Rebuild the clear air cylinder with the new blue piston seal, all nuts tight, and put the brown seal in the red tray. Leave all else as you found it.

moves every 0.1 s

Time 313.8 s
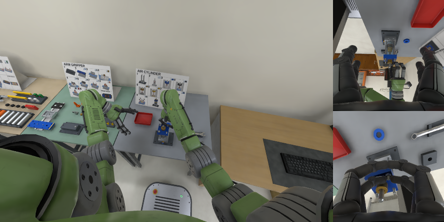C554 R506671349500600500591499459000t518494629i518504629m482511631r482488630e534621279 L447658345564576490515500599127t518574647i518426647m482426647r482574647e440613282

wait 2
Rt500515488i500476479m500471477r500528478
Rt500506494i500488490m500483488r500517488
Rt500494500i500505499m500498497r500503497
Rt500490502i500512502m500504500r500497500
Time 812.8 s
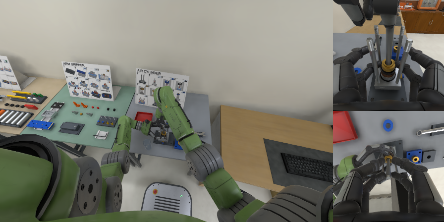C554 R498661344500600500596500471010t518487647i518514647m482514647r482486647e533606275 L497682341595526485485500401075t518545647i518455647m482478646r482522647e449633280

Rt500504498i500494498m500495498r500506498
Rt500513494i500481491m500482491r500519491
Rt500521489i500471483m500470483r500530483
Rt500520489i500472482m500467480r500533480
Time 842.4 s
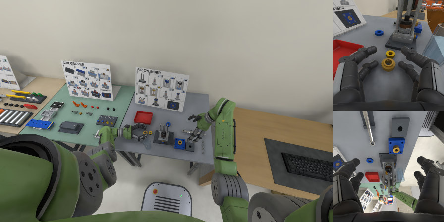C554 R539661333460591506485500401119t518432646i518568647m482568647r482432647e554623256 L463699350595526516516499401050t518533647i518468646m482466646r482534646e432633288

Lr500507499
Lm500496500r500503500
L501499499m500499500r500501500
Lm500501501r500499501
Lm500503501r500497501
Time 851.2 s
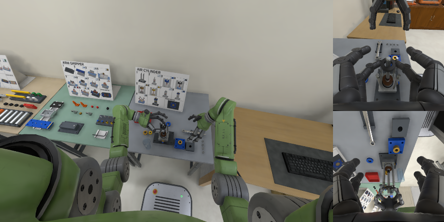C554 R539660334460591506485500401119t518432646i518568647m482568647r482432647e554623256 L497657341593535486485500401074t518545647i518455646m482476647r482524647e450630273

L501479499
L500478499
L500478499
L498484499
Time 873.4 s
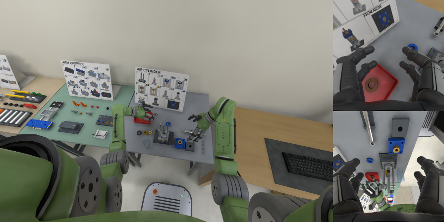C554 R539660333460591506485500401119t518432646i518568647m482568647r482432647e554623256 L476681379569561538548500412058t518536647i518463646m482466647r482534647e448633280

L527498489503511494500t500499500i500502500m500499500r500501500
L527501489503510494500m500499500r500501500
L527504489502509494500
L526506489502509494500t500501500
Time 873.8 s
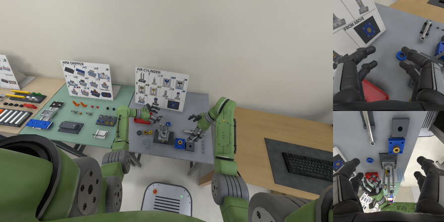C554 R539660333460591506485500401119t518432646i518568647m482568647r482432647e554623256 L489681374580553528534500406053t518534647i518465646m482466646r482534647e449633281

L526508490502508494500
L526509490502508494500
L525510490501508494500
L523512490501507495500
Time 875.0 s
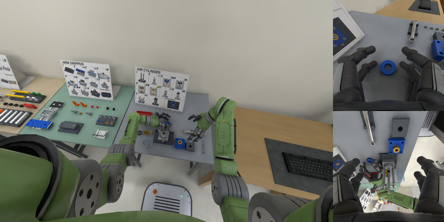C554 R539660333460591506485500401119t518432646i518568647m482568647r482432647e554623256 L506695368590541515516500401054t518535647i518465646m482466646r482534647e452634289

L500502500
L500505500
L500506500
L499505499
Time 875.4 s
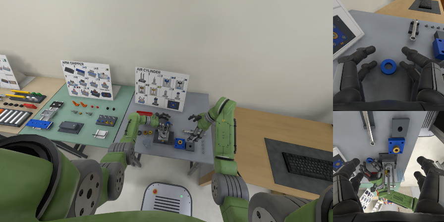C554 R539660333460591506485500401119t518432646i518568647m482568647r482432647e554623256 L506696368590541515516500401054t518535647i518465646m482466646r482534647e452633291

L499503500
L500502499
hold
hold
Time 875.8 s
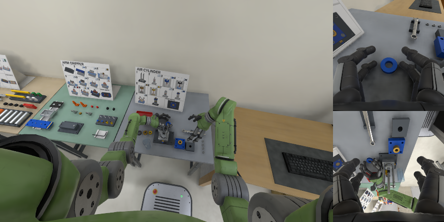C554 R539660333460591506485500401119t518432646i518568647m482568647r482432647e554623256 L506698368590541515516500401054t518535647i518465646m482466646r482534647e452633292

hold
Lt500508500i500492500m500508500r500492500
hold
Lm500508500
Lm500506500
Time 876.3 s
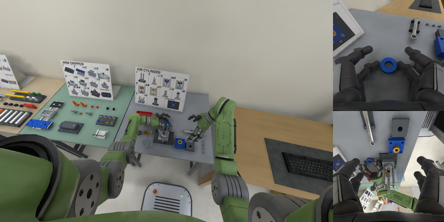C554 R539660333460591506485500401119t518432646i518568647m482568647r482432647e554623256 L506698368590541515516500401068t518542647i518458646m482473646r482528647e452633292

hold
Lm500506500
Lm500508500r500498500
Lm500509499
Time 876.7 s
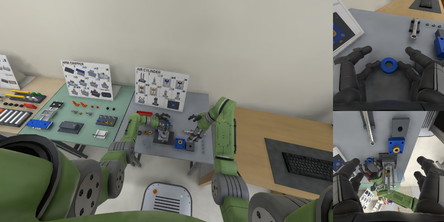C554 R539660333460591506485500401119t518432646i518568647m482568647r482432647e554623256 L506697368590541515516500401069t518542647i518458646m482476647r482528647e452633292

Lm500510498
Lm500509497
Lm500507497
Lm500505497
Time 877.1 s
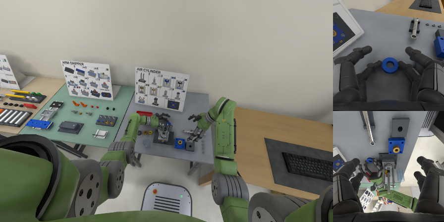C554 R539660333460591506485500401119t518432646i518568647m482568647r482432647e554623256 L506697368590541515516500401069t518542647i518458646m482479647r482530647e452633291

Lm500504498
L500498499
L500496499
L500493499m500499501
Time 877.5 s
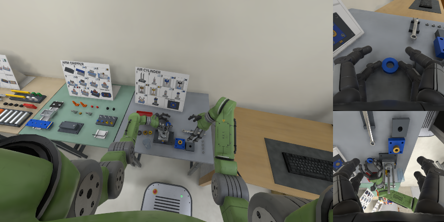C554 R539660333460591506485500401119t518432646i518568647m482568647r482432647e554623256 L506697368590541515516500401069t518542647i518458646m482478646r482530647e452633291

L500492499m500498501
L500493499m500497501
Lm500499501
Lm500502500
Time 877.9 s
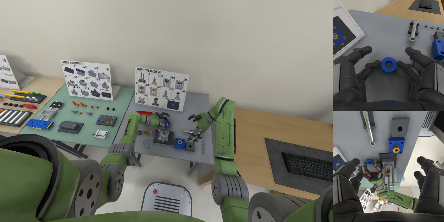C554 R539660333460591506485500401119t518432646i518568647m482568647r482432647e554623256 L506695368590541515516500401069t518542647i518458646m482474648r482528647e452634290

Lm500505499
Lm500508497r500494499
Lm500508497r500490499
Lm500509497
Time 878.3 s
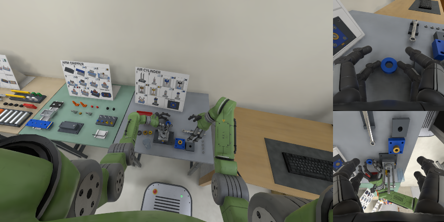C554 R539660333460591506485500401119t518432646i518568647m482568647r482432647e554623256 L506695368590541515516500401069t518542647i518458646m482476647r482528647e452633290

Lm500510497r500489498
Lm500511497r500487497
Lm500512497
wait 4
L500496499
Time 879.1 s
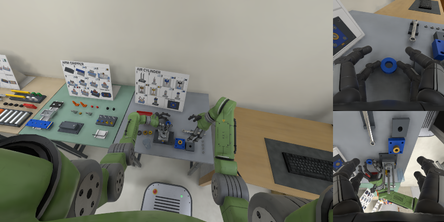C554 R539660333460591506485500401119t518432646i518568647m482568647r482432647e554623256 L506695368590541515516500401069t518542647i518458646m482476647r482526648e452633290

L500491499
L500483499
L501476499
L501471499
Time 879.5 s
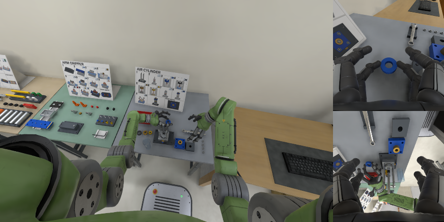C554 R539660333460591506485500401119t518432646i518568647m482568647r482432647e554623256 L506690368590541515517500401069t518542647i518458646m482476647r482526648e452634286

L500468499
L500467499
L500467499
L500468499
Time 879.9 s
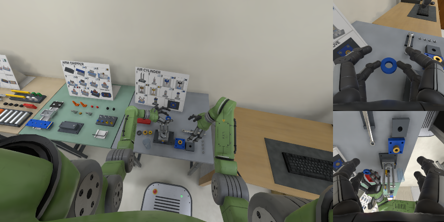C554 R539660333460591506485500401119t518432646i518568647m482568647r482432647e554623256 L506676368590541515517500401069t518542647i518458646m482476647r482526648e452633283

L500467498
L499467497500502500500
L499467496500503500500
L498467496500504499500
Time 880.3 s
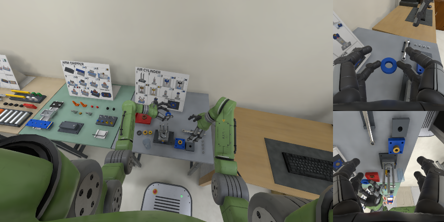C554 R539660333460591506485500401119t518432646i518568647m482568647r482432647e554623256 L505662367590542514515500401069t518542647i518457646m482476647r482526648e452631281

L497468495500505499500
L496471493500506500500
L496475489500506500500
L495482483500507500500
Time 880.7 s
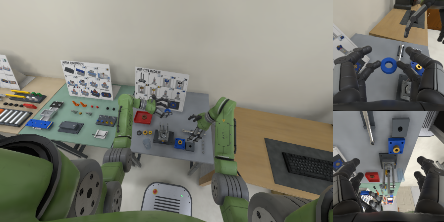C554 R539660333460591506485500401119t518432646i518568647m482568647r482432647e554623256 L504650364591541507508500400069t518542647i518457646m482476647r482526648e452628282

L494488478500508500500
L493494473500508499500
L493497470499509499500
L493499468499509500500
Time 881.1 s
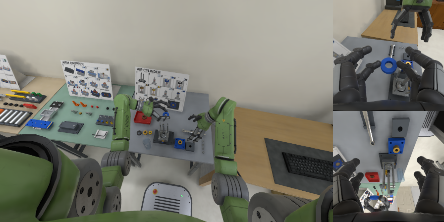C554 R539660333460591506485500401119t518432646i518568647m482568647r482432647e554623256 L501647354591541498497500400069t518542647i518457646m482476647r482526648e451628278

L493499469500509500500
L494502473500508500500
L495505478500507500500
L497506486
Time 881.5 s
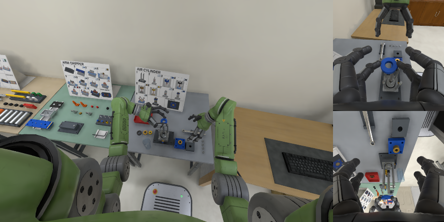C554 R539660334460591506485500401119t518432646i518568647m482568647r482432647e554623256 L498648343590542488487500401069t518542647i518457646m482476647r482526648e451628274

L499505492499502499500
hold
L500501498500501500500
hold
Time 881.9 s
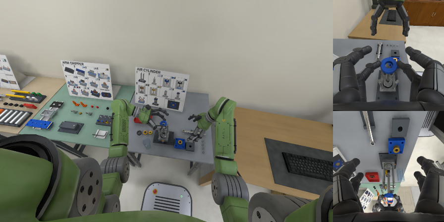C554 R539660334460591506485500401119t518432646i518568647m482568647r482432647e554623256 L498650341590541486485500401069t518542647i518457646m482476647r482526648e451628273

hold
L499500499
L499502499
L499504499
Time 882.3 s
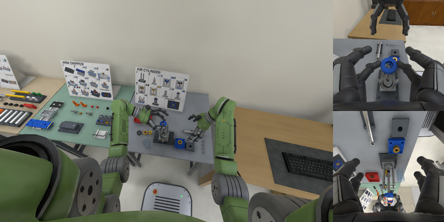C554 R539660334460591506485500401119t518432646i518568647m482568647r482432647e554623256 L498650341590541486485500401069t518542647i518457646m482476647r482526648e451628273

L499506499
L499508499
L500511499
L500514499
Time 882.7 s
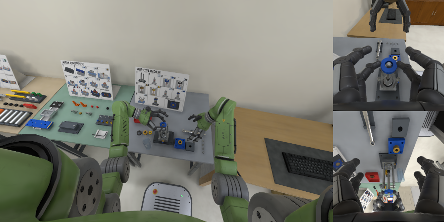C554 R539660334460591506485500401119t518432646i518568647m482568647r482432647e554623256 L498654341590541486485500401069t518542647i518457646m482476647r482526648e451629273

L500517499
L500518499
L500519499
L500519499
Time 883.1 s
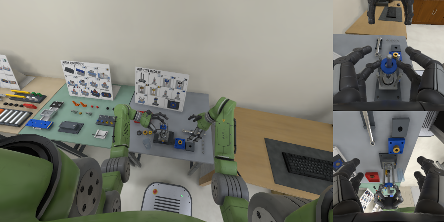C554 R539660334460591506485500401119t518432646i518568647m482568647r482432647e554623256 L498662341590541486485500401069t518542647i518457646m482476647r482526648e451631273

L500519499
L500518499
L499519498
L499518498
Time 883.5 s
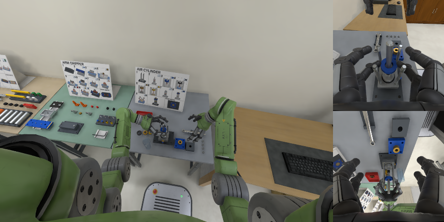C554 R539660333460591506485500401119t518432646i518568647m482568647r482432647e554623256 L498669341590541486485500401069t518542647i518457646m482476647r482526648e451632274

L500517499
L501514499
L500509499
L500504499
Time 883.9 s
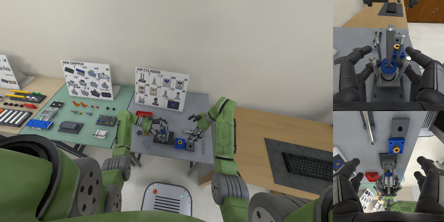C554 R539660333460591506485500401119t518432646i518568647m482568647r482432647e554623256 L498675341590541486485500401069t518542647i518457646m482476647r482526648e451633275

L500501499
hold
hold
L500501499
L500503499
